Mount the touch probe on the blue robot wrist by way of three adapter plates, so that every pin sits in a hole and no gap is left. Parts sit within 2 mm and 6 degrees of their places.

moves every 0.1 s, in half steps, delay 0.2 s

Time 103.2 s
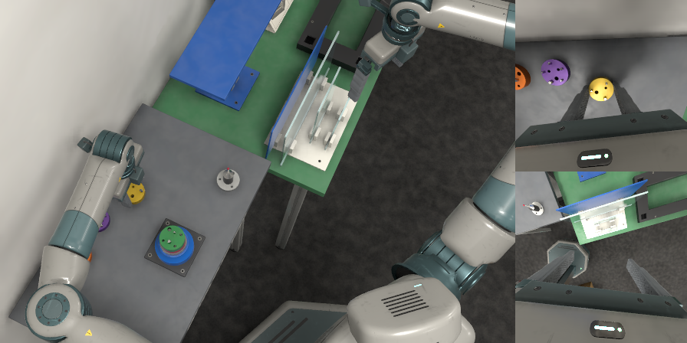C568 R576769410500600500575500566128e656703378 L438839368500600500533500594057e422769284

L546392440500526500500e485440465
L560398421499528498500e484442457
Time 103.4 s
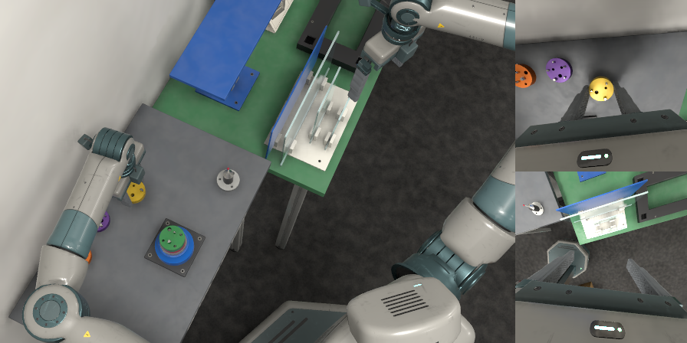C568 R576769410500600500575500566128e656703378 L440834367500600500537500593057e422766283

L569408411497528499500e483450455
L576422401497528499500e485458452
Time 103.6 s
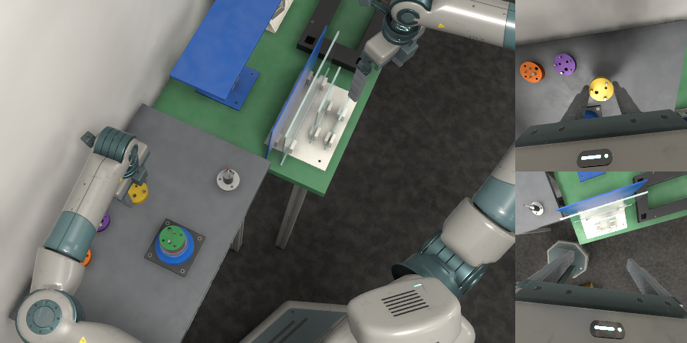C568 R577769410500600500575500566128e656703378 L443825363499600501544499590057e420761280

L579434398497528499500e485464454
L578454401497526499500e487474458
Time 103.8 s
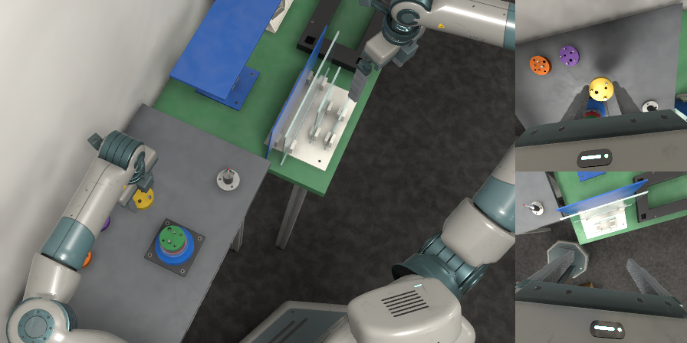C568 R577769410500600500575500566128e656703378 L448817356500600501551499586057e419756275

L570470408497524499500e490482465
L554496428497520499500
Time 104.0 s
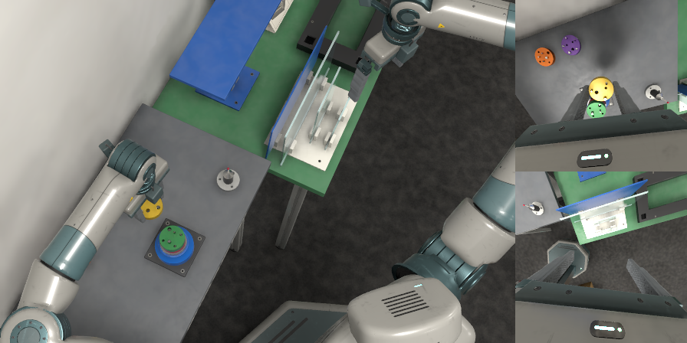C568 R577769410500600500575500566128e655703378 L455812348499600501557500582057e418753271

L541514446499516498500
L524522468499510498500
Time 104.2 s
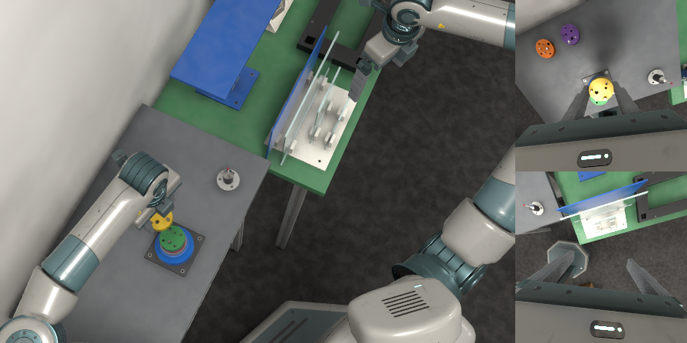C568 R577769410500600500575500566128e655703378 L461809341499600501563500578057e417751268

L510518483499506498500
L503510492
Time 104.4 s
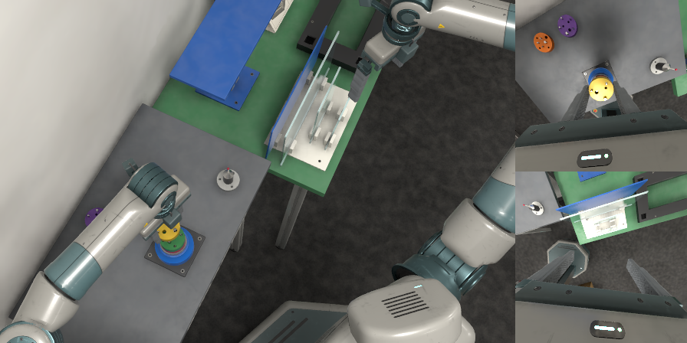C568 R577769410500600500575500566128e655703378 L464809336499600500567500574057e416751266

hold
hold
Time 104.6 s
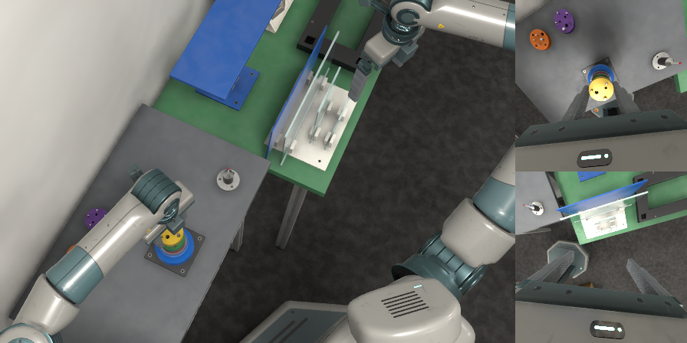C568 R576769410500600500575500566128e655703378 L466811334500600500568500573057e416752266

hold
L500504496
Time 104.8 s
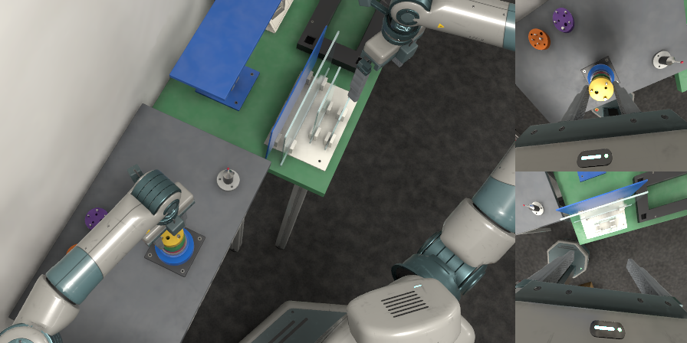C568 R576769410500600500575500566128e655703378 L466812334500600500569500573057e416753266

L500508496
L500512496
L501514497
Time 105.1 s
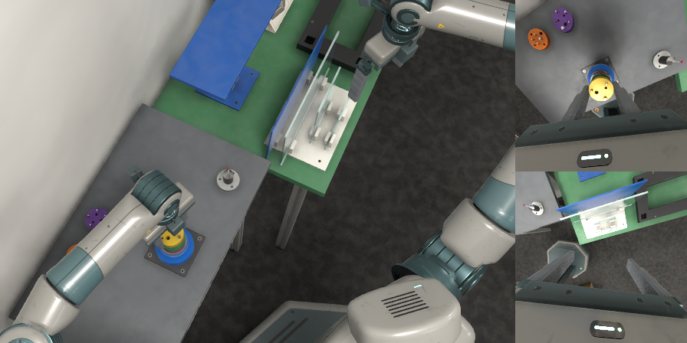C568 R577769410500600500575500566128e655703378 L466812334500600500569500573057e415753266

L501512497
L499512498
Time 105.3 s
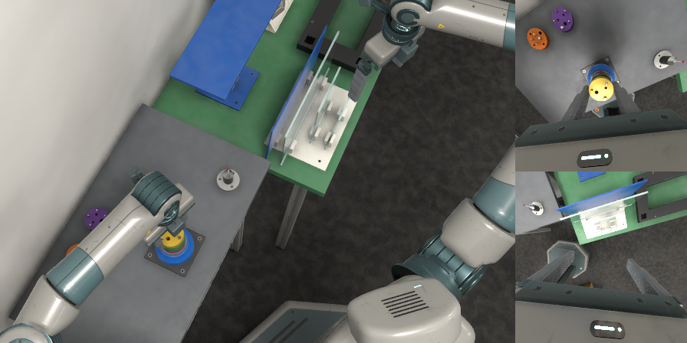C568 R577769410500600500575500566128e655703378 L466813334500600500569500573057e415754266

L499510498
L499512498
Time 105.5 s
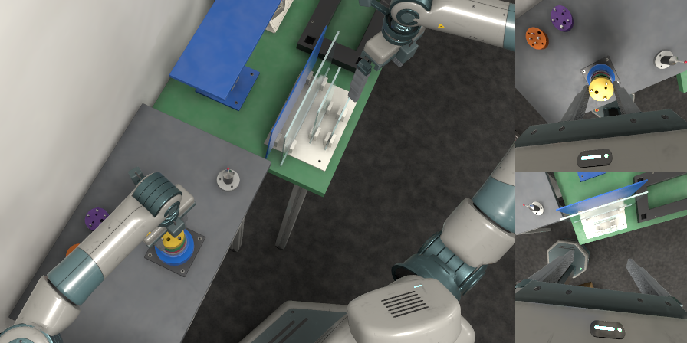C568 R577769410500600500575500566128e655703378 L466814334500600500569500573057e415754266

L498512496
L498510496
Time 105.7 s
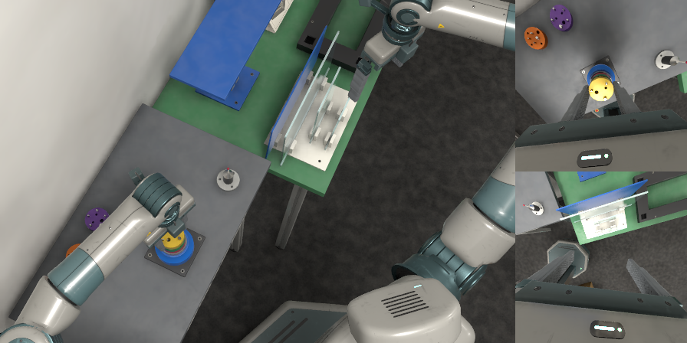C568 R577769410500600500575500566128e655703378 L466815334500600500569500573057e415755266

L498506496
hold
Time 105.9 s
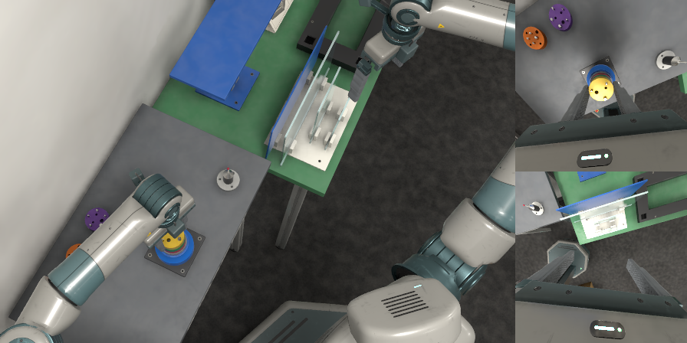C568 R577769410500600500575500566128e655703378 L466817334500600500569500573057e415756266

hold
hold
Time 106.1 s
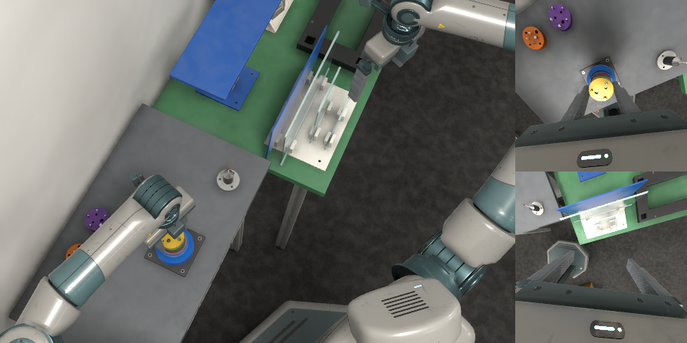C568 R577769410500600500575500566128e655703378 L466817334500600500569500573057e415756266

L501504497500500500523
hold
hold
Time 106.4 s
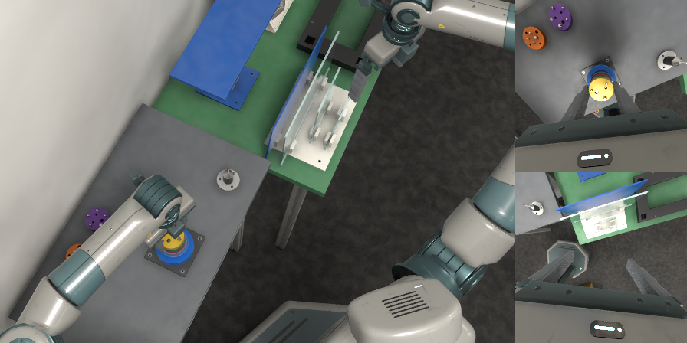C568 R577769410500600500575500566128e655703378 L466817334500600500569500573057e415756266

hold
hold
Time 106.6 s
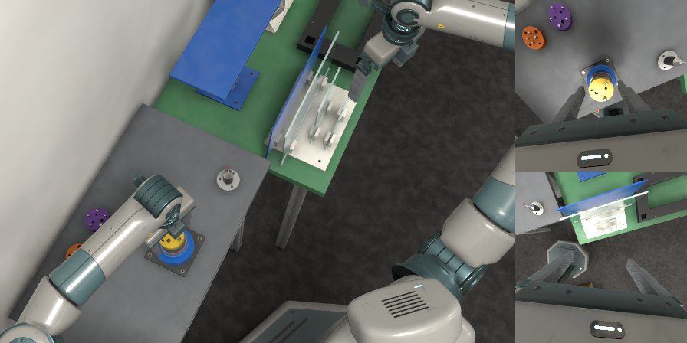C568 R576769410500600500575500566128e655703378 L466818334500600500569500573080e415756266

hold
L498484496500498500500
L502468499500494500500
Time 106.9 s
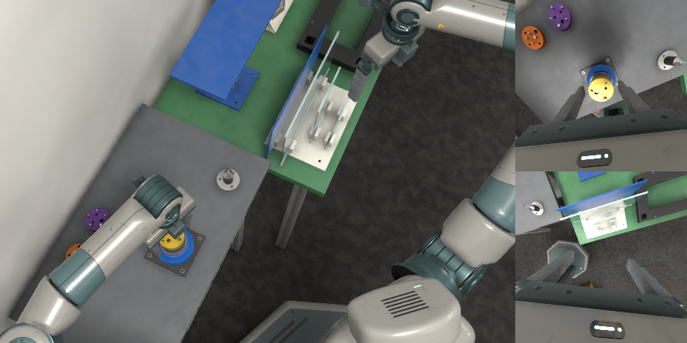C568 R577769410500600500575500566128e655703378 L466818334500600500569500573080e415756266

L514442518500486500500
L533426543500480500500
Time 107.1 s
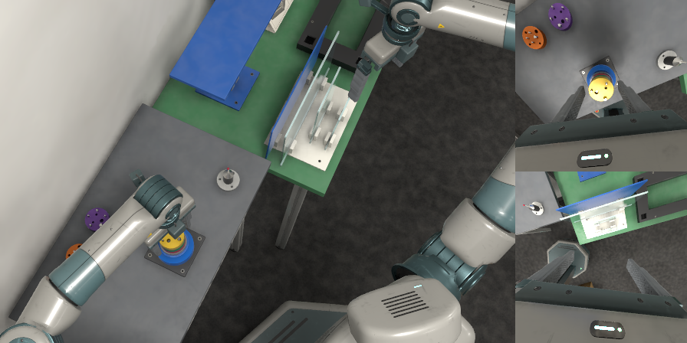C568 R577769410500600500575500566128e655703378 L466817334500600500568500573080e415756266

L558438578500474500500e546452589
L578464604500472500500e564462617
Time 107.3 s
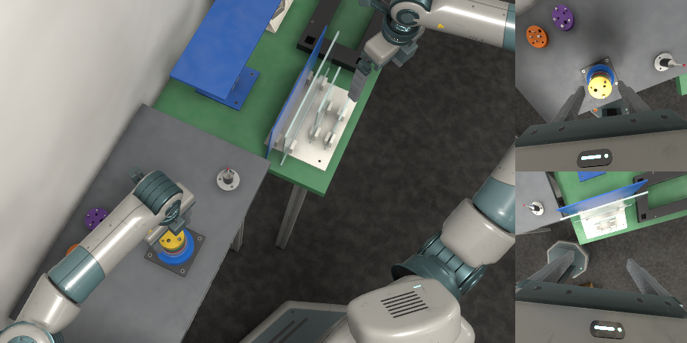C568 R576769410500600500575500566128e655703378 L466814334500600500566500575080e416754267

L591496620500470500500e573480630
L593518624502470499500
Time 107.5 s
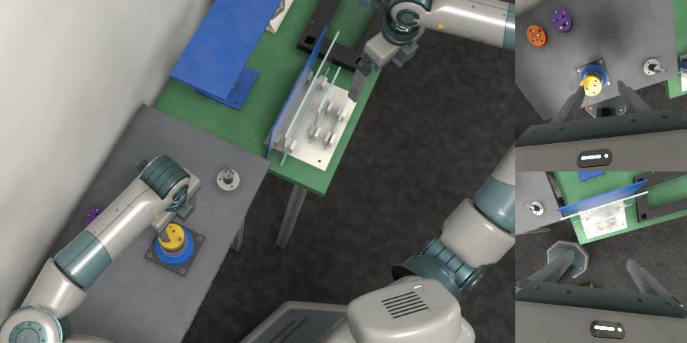C568 R576768410500600500575500566128e655703378 L471807342500600500560500580080e419750273

L591530620503468501500
L587540611503470501500
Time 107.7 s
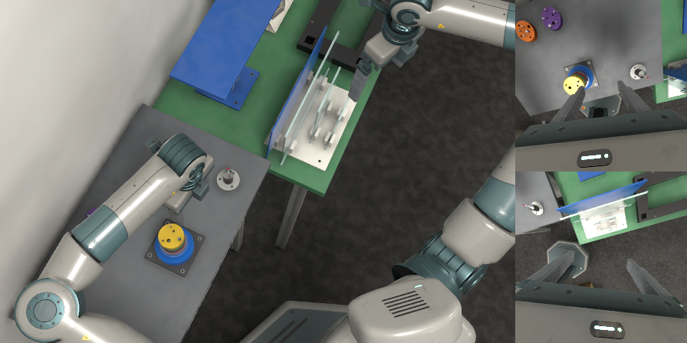C568 R577769410500600500575500566128e655703378 L479807352500600499553501585080e424747283

L577544598503472501500
L565546583503478501500
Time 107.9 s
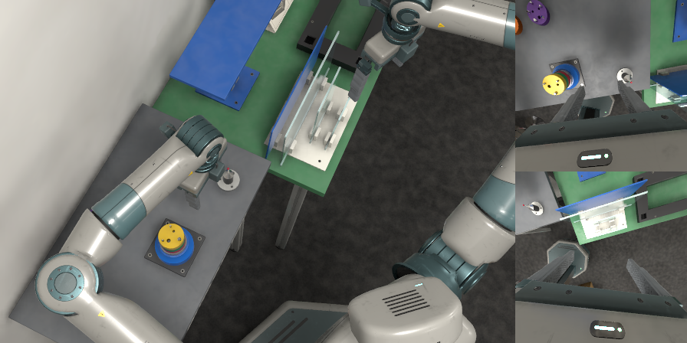C568 R577769411500600500575500566128e655703379 L486809362500600499545501589080e431748294

L546538559504484498500
L528526536504490498500
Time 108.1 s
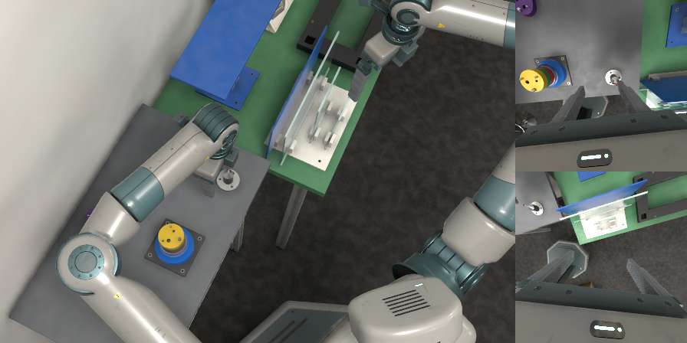C568 R577769410500600500575500566128e655703379 L492813370500600499538501593080e438749302

L513514516
hold
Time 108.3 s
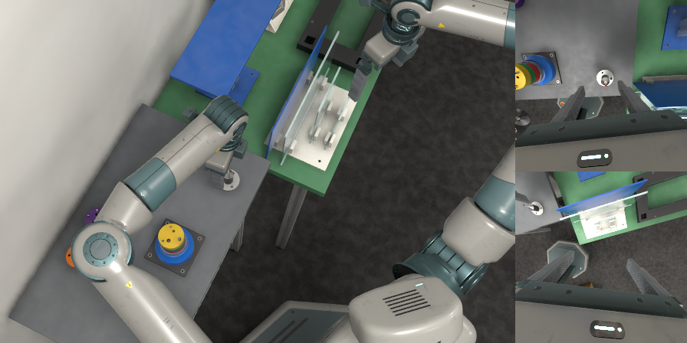C568 R577769410500600500575500566128e655702378 L496816376500600499534501594080e443751308

hold
hold
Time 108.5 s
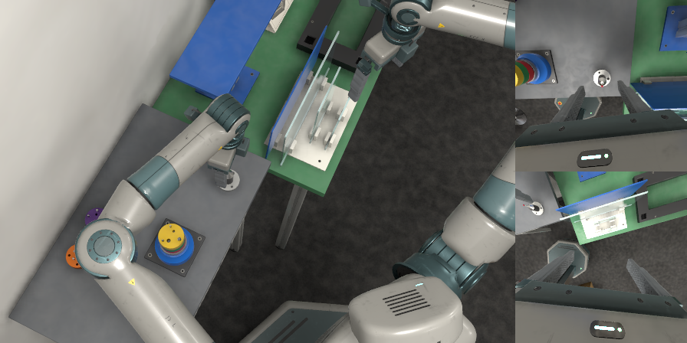C568 R577769410500600500575500566128e655702378 L497818377500600500532500595080e444752309

hold
L499516498
L498536496
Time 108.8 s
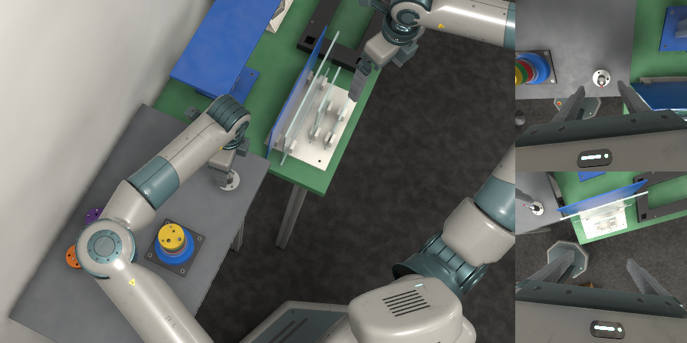C568 R577769410500600500575500566128e655702378 L497818377500600500532500595080e444752310

L500566496
L500588494
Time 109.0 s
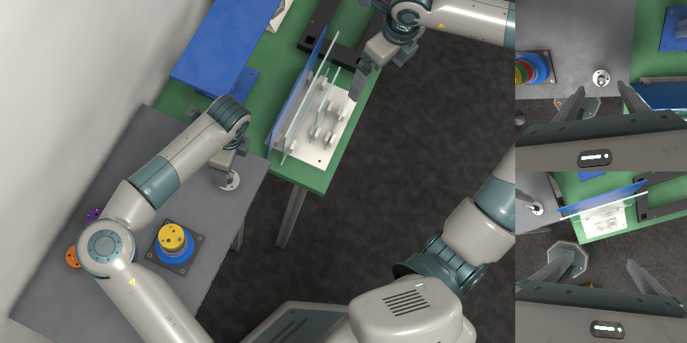C568 R577769410500600500575500566128e655703378 L497818377500600500532500595080e444753310

L500596496
L501590497
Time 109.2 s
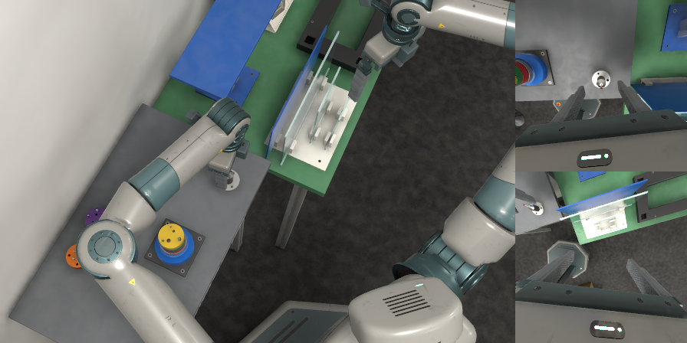C568 R577769410500600500575500566128e655703378 L497823377500600500532500595080e444755310

L501568497
L501546497
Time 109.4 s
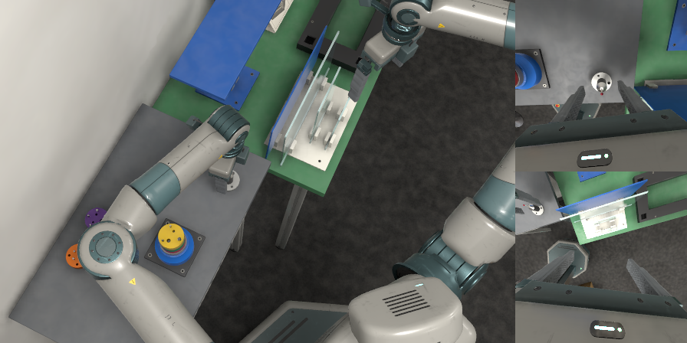C568 R577769410500600500575500566128e655703378 L497831377500600500532500595080e444760310

hold
hold
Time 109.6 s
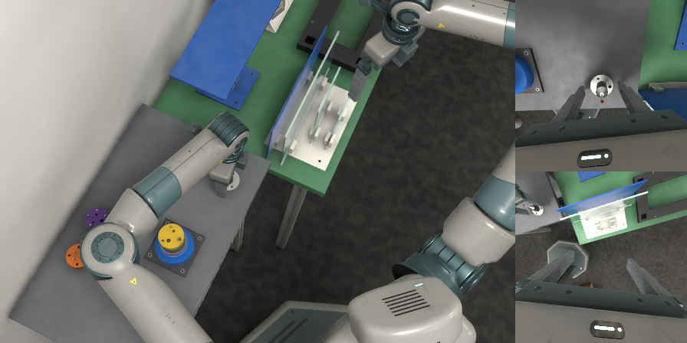C568 R577769410500600500575500566128e655703378 L497837377500600500532500595080e444764310

hold
L499500498500500500466
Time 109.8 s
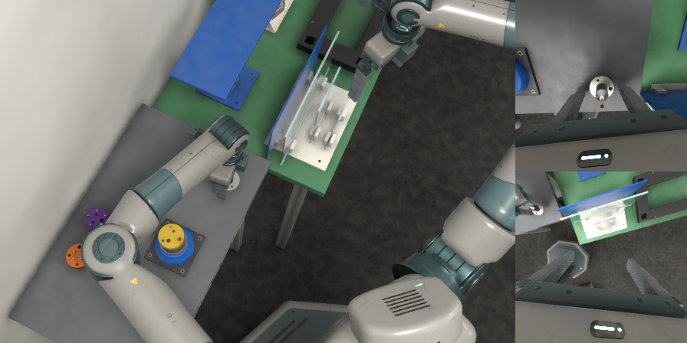C568 R577769410500600500575500566128e655703378 L497840377500600500532500595080e444766310

hold
hold
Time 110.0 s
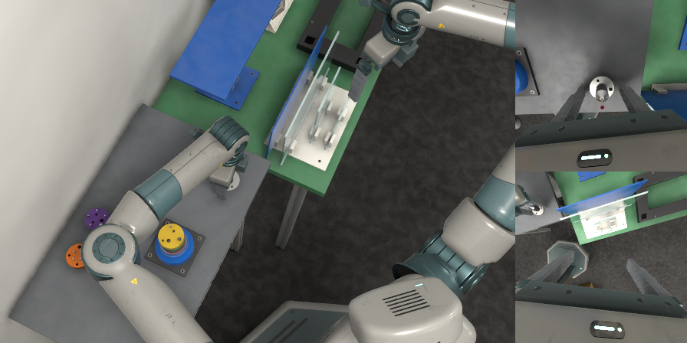C568 R577769410500600500575500566128e655703378 L497840377500600500532500595080e444766310

hold
hold
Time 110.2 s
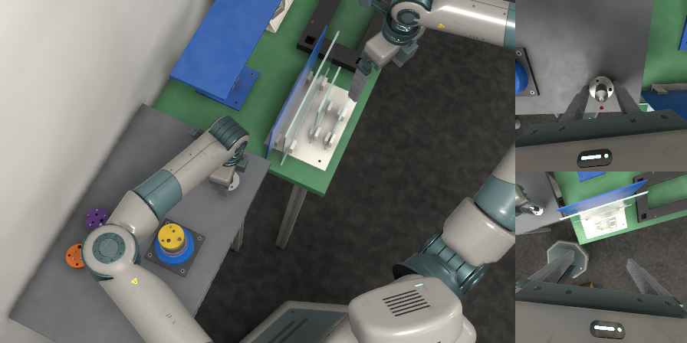C568 R577769410500600500575500566128e655703378 L497841377500600500532500595057e444766310

hold
L501488497500506500500
L498472494500514500500
L489444483500532500500
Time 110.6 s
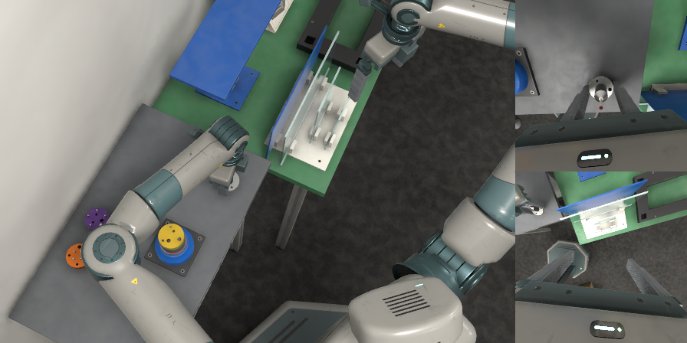C568 R577769410500600500575500566128e655703379 L497841377500600500532500595057e444766310

L478418468500548500500
L464402445500564500500e463442457
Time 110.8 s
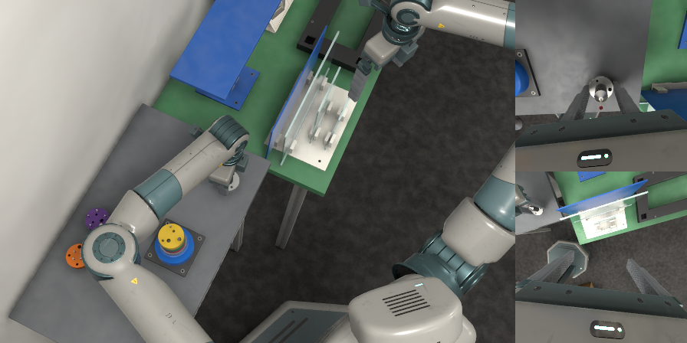C568 R577769410500600500575500566128e655703378 L497839377500600500535500594057e444766310

L452396431500574500500e452440442
L441400416500578500500e441446427
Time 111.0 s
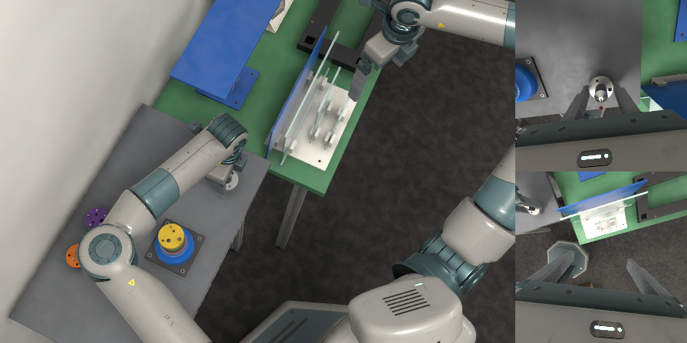C568 R577769410500600500575500566128e655703378 L496834375500600500546500589057e442762309

L434402408497580499500e438454418
L429410402498580501500e439462411
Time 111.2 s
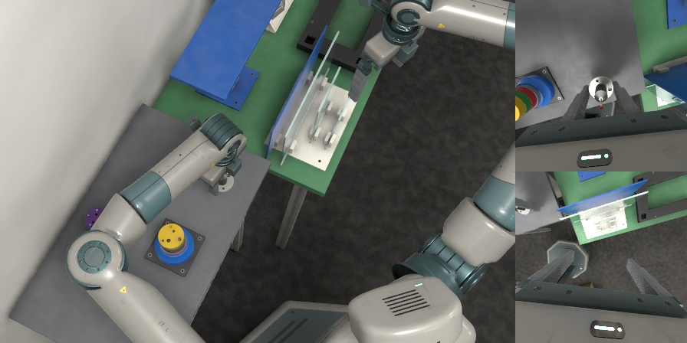C568 R577769410500600500575500566128e655703378 L492826370500600501562500578057e438757304

L429420397498580501500e439472406
L428430394498580501500e442480401
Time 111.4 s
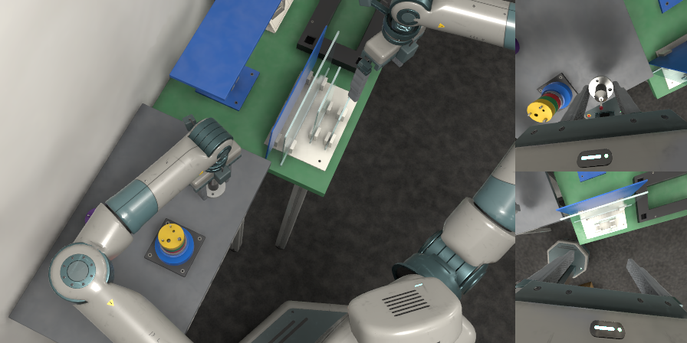C568 R577769410500600500575500566128e655703378 L487818363500600501578499562057e433753297

L425442393498578501500e444488397
L429460397497574499500e450500400
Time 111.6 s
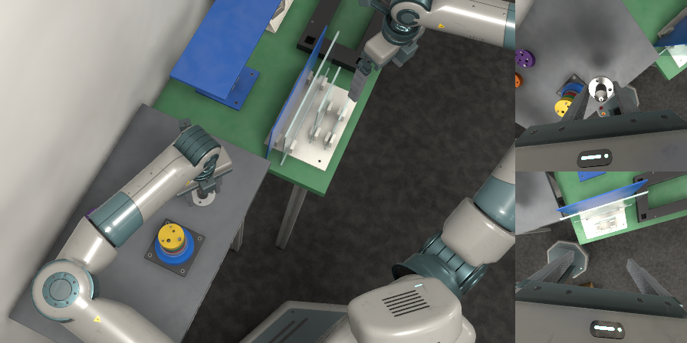C568 R577769410500600500575500566128e655703378 L483813357500600501588500548057e428750289

L434480404497566499500e455510408
L450502427498554501500
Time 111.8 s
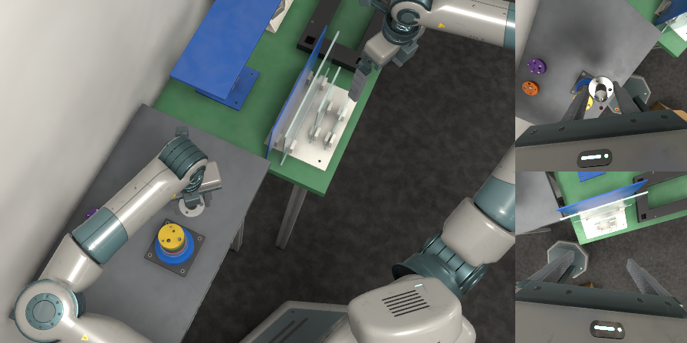C568 R577769410500600500575500566128e655703378 L476806347500600501597500522057e423749281

L466522449498542501500
L482526473498528501500
